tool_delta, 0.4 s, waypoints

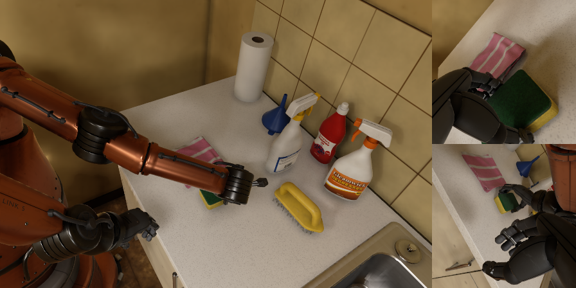R -118 627 307, 0 100 0, 65 0 76, 27, tips 13 19 105, 18 59 105, 3 59 105, -11 59 102. L 70 745 515, 11 99 6, 47 1 -88, 62, tips 13 -2 104, 17 -76 105, 3 -77 105, -10 -75 102. Camera 768, 6 73 68, 100 -8 0

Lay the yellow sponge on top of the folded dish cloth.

R500500500500500500501t500499500i500501500m500501500r500500500 L501501496500500500472t500480499i500512500m500508500r500507500
